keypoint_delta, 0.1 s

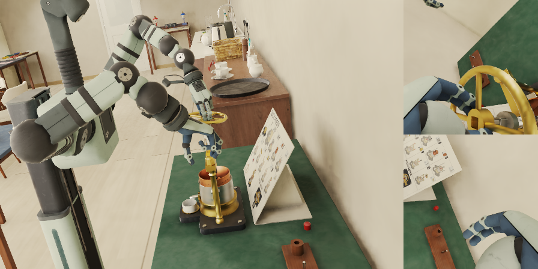R -56 376 867, 0 100 0, 91 0 41, 46, tips 12 10 104, 20 68 106, 5 69 105, -9 34 55. L -51 391 1231, 9 98 15, -37 -11 92, 24, tips 13 -21 104, 19 -57 105, 6 -58 105, -8 -36 47. Base. Camera 759, -5 34 94, 99 15 0

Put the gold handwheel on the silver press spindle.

R500501499497499498505500502i500500500m500500500r500500500 L496501498512501489502498516t500487497i500505499m500508497r500500500 B500500500
